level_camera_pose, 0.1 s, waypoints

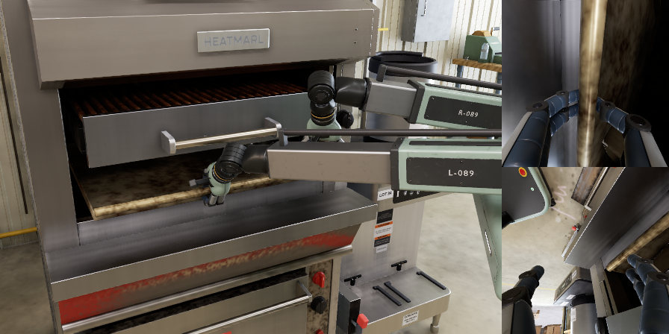R 204 448 1237, 16 89 43, -87 -8 49, 122, tips 0 -70 146, 12 69 147, -12 69 146. L -120 553 1255, -34 66 67, -30 -75 59, 12, tips 0 17 145, 12 -12 145, -12 -12 145. Camera 1471, 0 36 93, 100 0 0
R551612559516589543413492549122t500500500i500500500m500500500 L470638564466566567470425559012t500500500i500500500m500500500

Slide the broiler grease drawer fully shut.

R551612559518589543414493550121 L469638564465564568471424558011t500505499i500492500m500492500
